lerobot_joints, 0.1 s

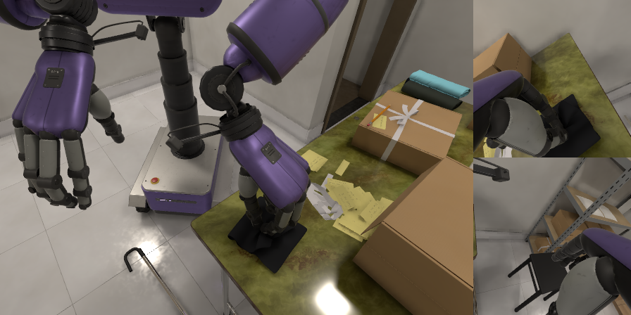R joints 101 15 -99 103 -123 82 -86, 751 36 914, 0 0 -100, 100 0 0, 168, tips 26 -19 216, 37 182 218, 7 183 219, -22 184 213, -49 181 180. L joints -64 146 43 104 67 -74 132, 793 427 794, 1 0 -100, -55 -84 0, 0, tips 37 -71 217, 36 -91 216, 10 -76 130, -17 -71 117, -37 -68 105. Torso joints 399. Camera 1140 381 1355, -71 -5 -71, -9 100 1
{"right_j1.pos": 101.1, "right_j2.pos": 14.6, "right_j3.pos": -99.2, "right_j4.pos": 103.2, "right_j5.pos": -123.3, "right_j6.pos": 81.7, "right_j7.pos": -86.5, "right_grip.pos": 100, "right_thumb_x.pos": 26.2, "right_thumb_y.pos": -18.5, "right_thumb_z.pos": 216.2, "right_index_x.pos": 36.8, "right_index_y.pos": 182.4, "right_index_z.pos": 218.3, "right_middle_x.pos": 7.0, "right_middle_y.pos": 183.1, "right_middle_z.pos": 219.3, "right_ring_x.pos": -21.9, "right_ring_y.pos": 183.8, "right_ring_z.pos": 212.8, "right_little_x.pos": -49.1, "right_little_y.pos": 180.7, "right_little_z.pos": 180.0, "left_j1.pos": -63.8, "left_j2.pos": 145.5, "left_j3.pos": 43.1, "left_j4.pos": 104.3, "left_j5.pos": 66.5, "left_j6.pos": -74.2, "left_j7.pos": 131.8, "left_grip.pos": 0, "left_thumb_x.pos": 37.5, "left_thumb_y.pos": -70.7, "left_thumb_z.pos": 217.1, "left_index_x.pos": 36.1, "left_index_y.pos": -91.2, "left_index_z.pos": 216.3, "left_middle_x.pos": 10.4, "left_middle_y.pos": -76.3, "left_middle_z.pos": 129.8, "left_ring_x.pos": -17.2, "left_ring_y.pos": -70.8, "left_ring_z.pos": 116.8, "left_little_x.pos": -37.4, "left_little_y.pos": -68.0, "left_little_z.pos": 104.6, "t1.pos": 398.8}

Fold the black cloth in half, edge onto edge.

{"right_j1.pos": 101.1, "right_j2.pos": 14.6, "right_j3.pos": -99.2, "right_j4.pos": 103.2, "right_j5.pos": -123.4, "right_j6.pos": 81.7, "right_j7.pos": -86.5, "right_grip.pos": 100, "right_thumb_x.pos": 26.1, "right_thumb_y.pos": -18.5, "right_thumb_z.pos": 216.2, "right_index_x.pos": 36.9, "right_index_y.pos": 182.3, "right_index_z.pos": 218.3, "right_middle_x.pos": 6.9, "right_middle_y.pos": 183.1, "right_middle_z.pos": 219.3, "right_ring_x.pos": -21.9, "right_ring_y.pos": 183.8, "right_ring_z.pos": 212.8, "right_little_x.pos": -49.1, "right_little_y.pos": 180.7, "right_little_z.pos": 180.1, "left_j1.pos": -63.3, "left_j2.pos": 145.1, "left_j3.pos": 43.0, "left_j4.pos": 103.8, "left_j5.pos": 67.1, "left_j6.pos": -74.1, "left_j7.pos": 130.5, "left_grip.pos": 0, "left_thumb_x.pos": 37.6, "left_thumb_y.pos": -74.3, "left_thumb_z.pos": 216.0, "left_index_x.pos": 35.9, "left_index_y.pos": -87.4, "left_index_z.pos": 214.6, "left_middle_x.pos": 10.4, "left_middle_y.pos": -76.3, "left_middle_z.pos": 129.7, "left_ring_x.pos": -17.3, "left_ring_y.pos": -70.9, "left_ring_z.pos": 116.7, "left_little_x.pos": -37.0, "left_little_y.pos": -68.4, "left_little_z.pos": 104.1, "t1.pos": 398.9}
